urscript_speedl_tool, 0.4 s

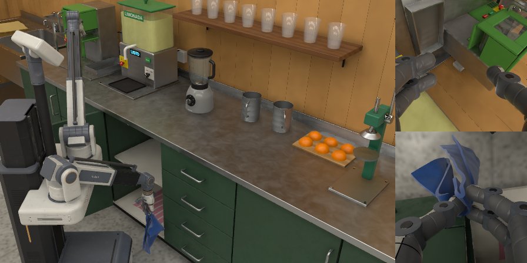R -274 1669 1992, -1 100 0, -66 -1 75, 0, tips 0 -4 145, 12 12 147, -12 11 146. L -728 765 2642, -13 56 82, -57 -72 41, 52, tips 0 36 145, 12 -34 147, -12 -34 146. Camera 2073, 0 49 87, 100 -1 0

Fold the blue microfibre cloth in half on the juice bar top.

speedl(in_tool([0.000, 0.000, -0.096, 0.00, 0.00, 0.00]), a=5) # right
rq_move(255) # right
set_thumb([0.000, 0.000, 0.000]) # right
set_index([0.000, 0.000, 0.000]) # right
set_middle([0.000, 0.000, 0.000]) # right
speedl(in_tool([-0.039, 0.069, -0.057, 0.00, 0.00, 0.00]), a=5) # left
rq_move(148) # left
set_thumb([0.000, 0.000, 0.000]) # left
set_index([0.000, 0.000, 0.000]) # left
set_middle([0.000, 0.000, 0.000]) # left
